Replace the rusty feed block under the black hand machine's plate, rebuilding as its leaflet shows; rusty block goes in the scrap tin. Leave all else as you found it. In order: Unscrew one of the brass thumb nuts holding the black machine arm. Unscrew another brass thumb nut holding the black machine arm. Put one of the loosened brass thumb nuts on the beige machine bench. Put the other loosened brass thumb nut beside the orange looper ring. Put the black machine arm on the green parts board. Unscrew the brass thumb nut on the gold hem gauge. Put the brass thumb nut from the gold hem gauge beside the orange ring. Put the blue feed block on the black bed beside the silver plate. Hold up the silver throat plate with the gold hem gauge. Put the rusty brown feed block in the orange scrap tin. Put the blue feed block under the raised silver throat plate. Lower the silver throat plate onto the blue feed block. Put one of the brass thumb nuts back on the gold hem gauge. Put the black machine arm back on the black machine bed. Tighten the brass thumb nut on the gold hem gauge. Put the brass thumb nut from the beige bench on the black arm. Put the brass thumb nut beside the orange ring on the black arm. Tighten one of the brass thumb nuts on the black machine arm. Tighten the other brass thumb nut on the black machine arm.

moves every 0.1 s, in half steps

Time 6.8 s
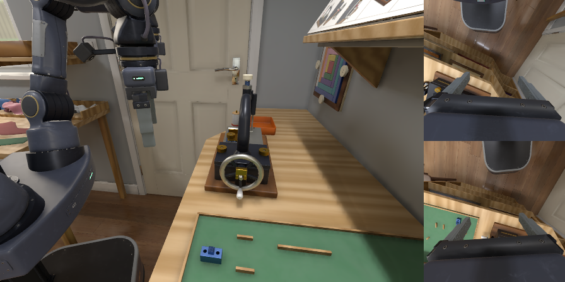C527 R469541343500600500477500597110e409466295 L454528418500600500477500597110e377465434

R497498499 L497498499
hold
Re500510500 Le500510500
R498498501e497522499 L498498501e500522500
Re496530500 Le499532498
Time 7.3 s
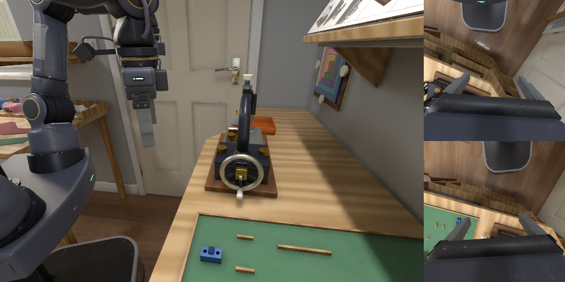C527 R469541343500600500477500597110e409468295 L454528418500600500477500597110e377467434

Re496532500 Le501534497
Re496534500 Le501536497
Re497532499 Le503532497
Re500526500 Le504526498
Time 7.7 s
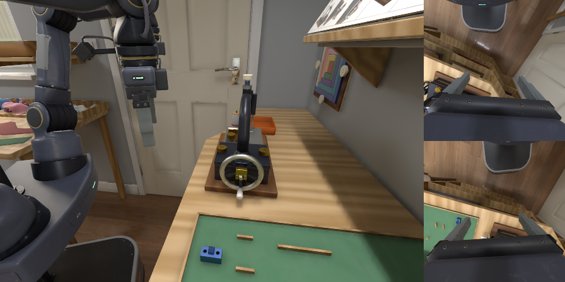C527 R469541343500600500477500597110e408475295 L454528418500600500477500597110e377474434

R499500498 L497500499
hold
hold
hold
hold
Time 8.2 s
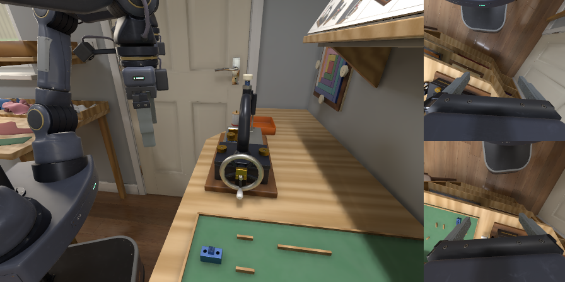C527 R469541343500600500477500597110e408477295 L454528418500600500477500597110e377476434

R496500502502498499460 L497500499499500498460
R493500505506486493460 L493504490500504496460
R491500508512474486460 L488510481502506488460
R489498511516464482500 L481516471502510484460
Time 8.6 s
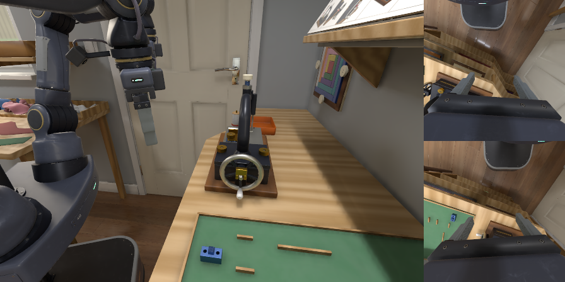C527 R468541344505600506465496594089e405476293 L452530415505600500480501598081e375476434

R488498514519458479460 L476522464502512480460
R489498515519458479460 L474524459501514478464
R487500514519458479471 L471522458501516476500
R485498515519458479500 L471522458501516476500
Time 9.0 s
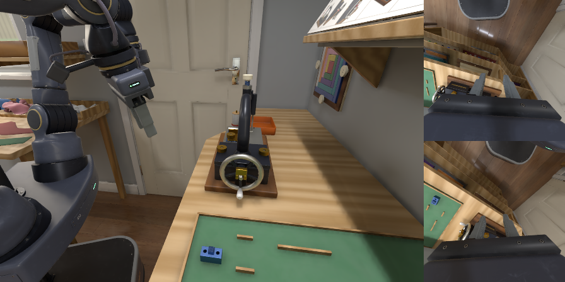C527 R466541348516596523437492577038e396476287 L447535407521598500491502600038e364475437

R485498515519458479500 L472524455501516476500
R485498517519458479500 L472524455501516476500
R485498515519456479500 L473522457501514476500
R485496515517458480500 L475520461501514478500
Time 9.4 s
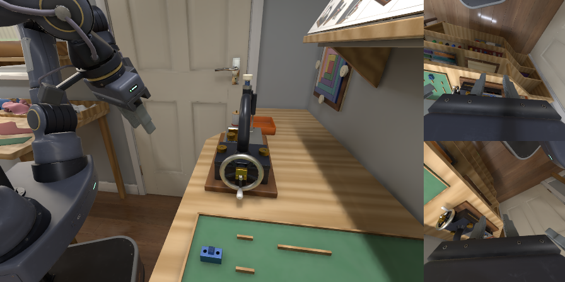C527 R463541351520589542415494553038e388477283 L442540398538592498502501600038e355477440

R484496513517458480500 L476518464500512480500
R484498513516462482500 L482514473500510485500
R487498510513470486500 L488510481501506491500
R492498508508484492500 L493504490500504496500
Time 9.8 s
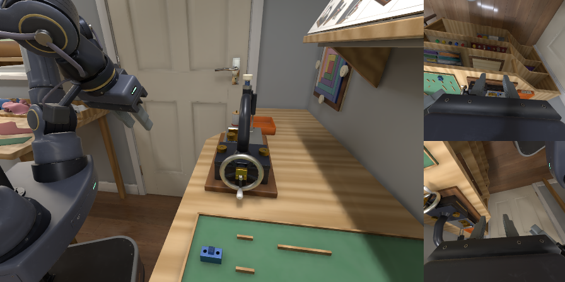C527 R460540353518581556405500530038e384477282 L439543392547588496508500600038e350478442

hold
hold
R499500498500500500500 L498500501
hold
hold
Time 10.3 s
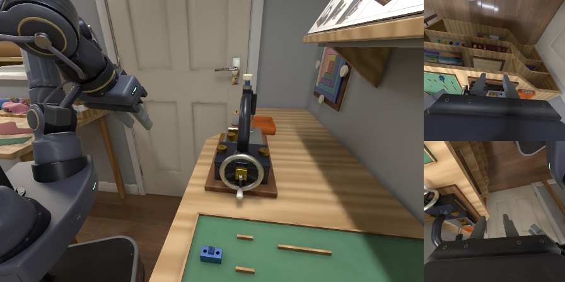C527 R460540353517581556404500530038e384477282 L439543392547588496509500600038e350478442

R498498501
hold
B502502496
B510506485
B520512468
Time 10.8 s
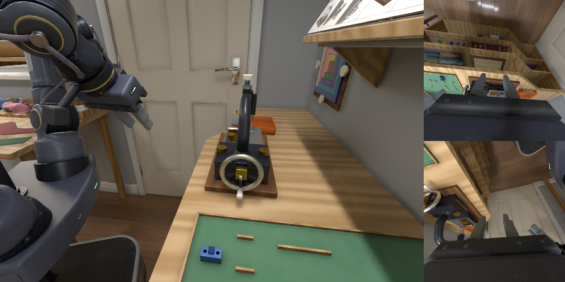C527 R462540352519581556405500532038e384477283 L441543392547588495512500599038e353478443

B531518452
B538523440
B542525434
B545526429
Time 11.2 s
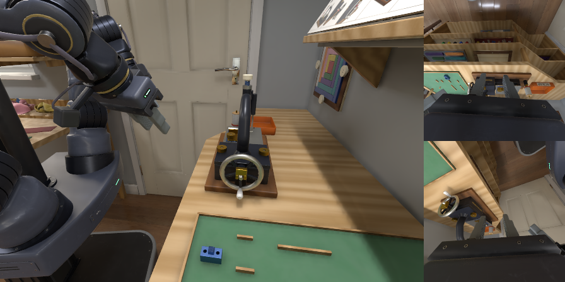C527 R473540347529581551413500548038e384477291 L460543389545588486529500596038e379478454

B544526431
B539523439
B530518451
B521513465
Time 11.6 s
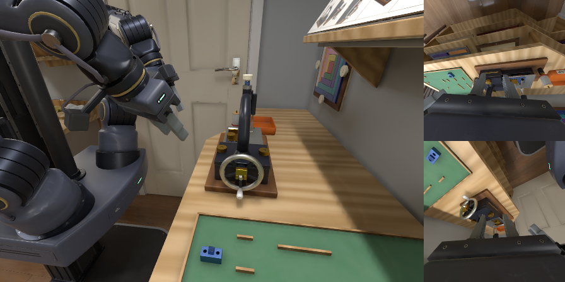C527 R483540340536581546422500562038e386477300 L477543384542588479545500590038e410478462

B511507482
hold
hold
hold
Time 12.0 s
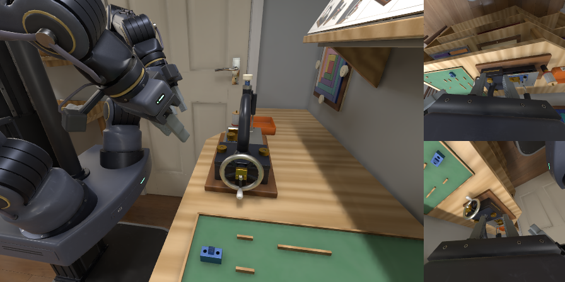C527 R484540339538581545423500564038e386477302 L478543383542588478546500589038e416478463

hold
hold
hold
R527502502504496498500 L509504492
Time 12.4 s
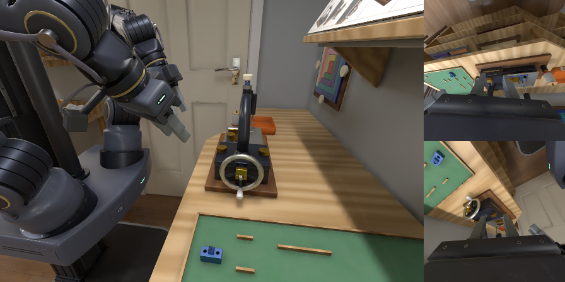C527 R484540339537581546423500564038e386477302 L479543383542588478546500589038e416478463

R555504503505492496500 L525510483
R584508503507488495500 L543518473499498498500
R597508504508486494500 L549520466
R604510504509484492500 L552522465499496498500
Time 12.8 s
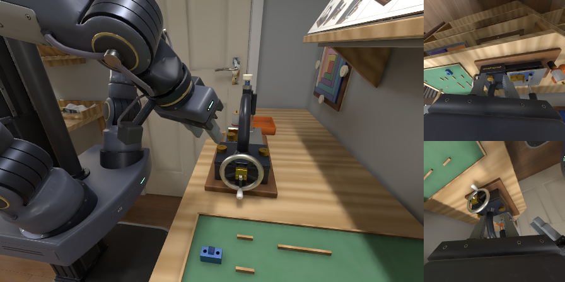C527 R502542340535577553417499556038e403476302 L488547377542588479545500589038e423476456

R605512506511484491500 L556522463
R601516513509482492500 L555524461498498496500
R596522522508480494500 L553522462498498496500
R584532538507478495500 L551520466
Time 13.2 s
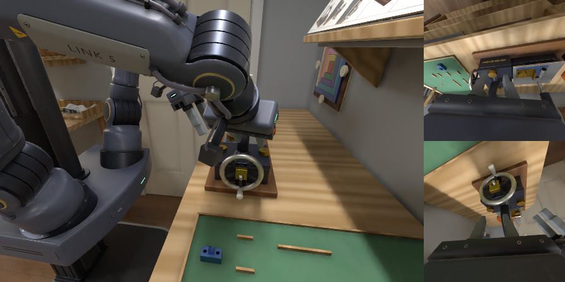C527 R524546344530571563410499544038e428482302 L500552369544587479543500590038e433475445

R571540550507476495500 L547518467499498498500
R551536548503480497500 L535514474
R533528536501486497500 L522508484499498498500
R516512522501492497500 L510502493
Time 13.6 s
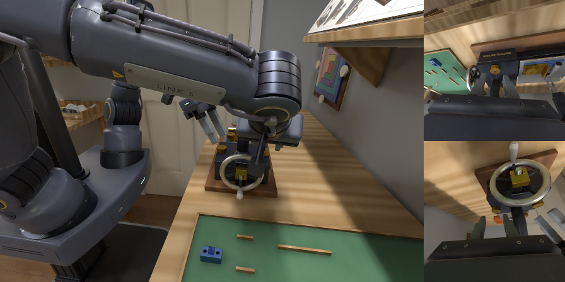C527 R534554353523570568405500531038e445490303 L507555364545587480542499591038e440476438

hold
R498498501
hold
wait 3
R496498502 L496498502
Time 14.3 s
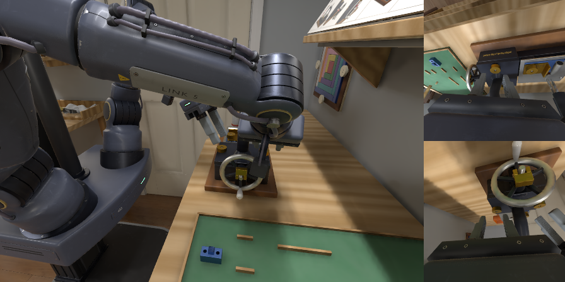C527 R534554353523569569405501531038e446491303 L507555364545587480542500591038e441476438

hold
hold
R498498501
hold
R499500507498494501500 L502506499
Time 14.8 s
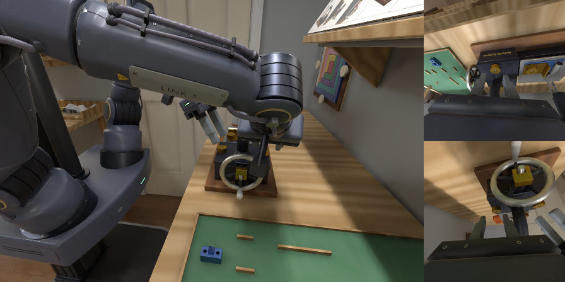C527 R534554353522569569405501530038e446491303 L507555364545587479542500591038e441476438

R501506517496482502500 L506522499497500499500
R501512528494472502500 L508534499
R501514534494466502500 L504534500
R500516530494468501500 L498522501
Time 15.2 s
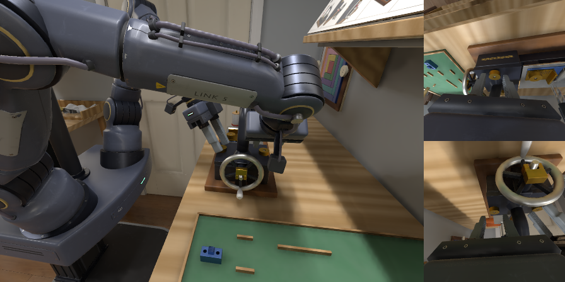C527 R535556359507572569401500510038e453496306 L508561364545587479542500591038e443476436

R501518523496476500500 L496510502
R499520513498486501500
R498522505
R500518511500500500492 L506498493500500500492
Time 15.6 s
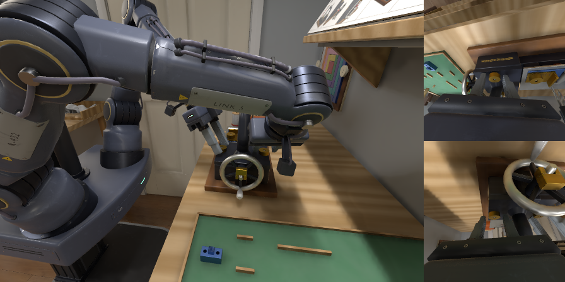C527 R535561361501573568400499501038e459500309 L508562364545586479542500591038e443476435

R505508528 L520498481
R507500512 L506498489
R504498464 L464498513
R498500438 L449498528
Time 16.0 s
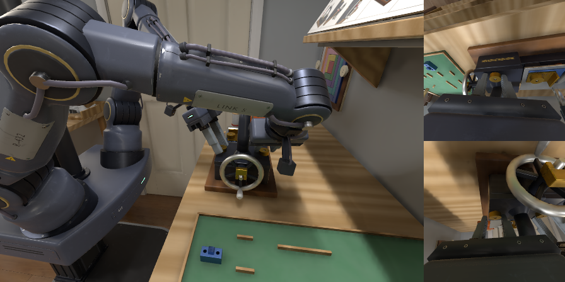C527 R535561361500573568400499501031e460501309 L506562364546586479542500591030e443476435

R487502449 L467498525
R484500503 L511498511
R491498556 L551498487
R502498566 L554500473
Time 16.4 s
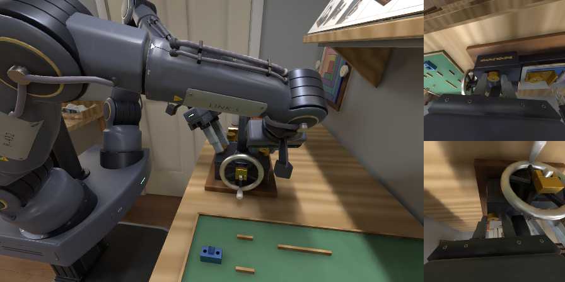C527 R534561362502573568400500502031e458500308 L511562364545587478542500591030e443476436

R511502541 L527500476
R512500493 L483498490
R504498444 L443498513
R495498432e491500478 L440498528
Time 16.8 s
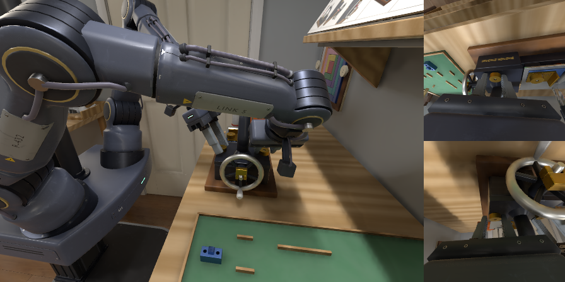C527 R535562360500573568400499501030e460501309 L506562364546586479542500591030e443476435

R489498455 L467498525
R485498506 L513498510
R491498556 L551500487
R502498566 L554500473
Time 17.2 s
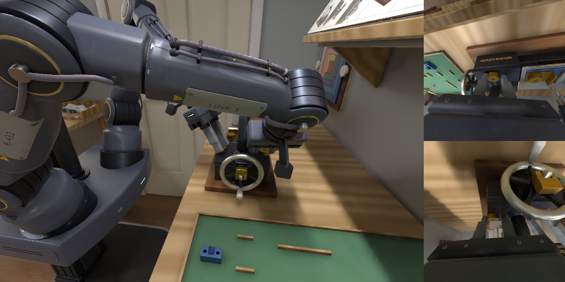C527 R534561362502573568400500502031e458500308 L510562364545587478543501590031e443476436

R510502544 L528500473
R511500495 L483498492
R505498446 L443498515
R496498434 L440498528
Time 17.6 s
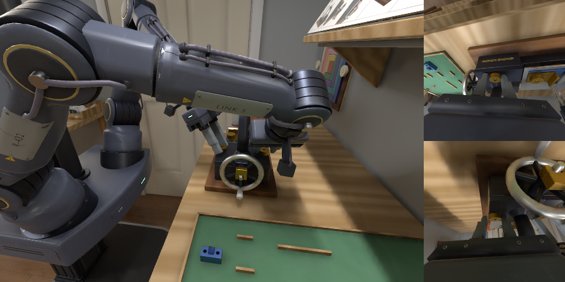C527 R535562360500573568400499501031e460501309 L506562364546586479542500591031e443476435

R489498455 L469498524
R485500506 L513498510
R490500554 L552498489
R501498565 L554500473
